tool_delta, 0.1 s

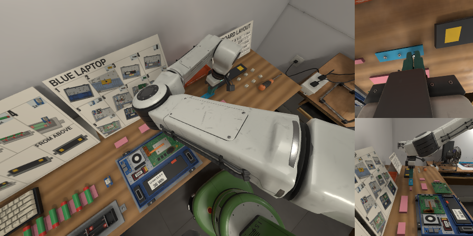R 181 531 373, 0 100 0, 82 0 57, 7. Base. Head -35 68. Camera 569, 0 93 38, 100 0 0

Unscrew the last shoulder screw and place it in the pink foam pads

R500500509500500500493 B500500500
